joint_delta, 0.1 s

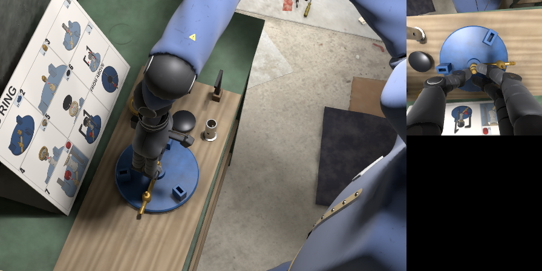R joints 118 7 -106 119 -65 18 97, 542 140 80, 0 1 -100, -26 97 1, 3, tips 0 -17 176, 15 13 178, -15 5 176. Torso joints 580. Camera 103 640 1428, 26 -40 -88, -78 -63 6

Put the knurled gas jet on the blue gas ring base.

R482505519501472492747497t500506498i500493497m500500500
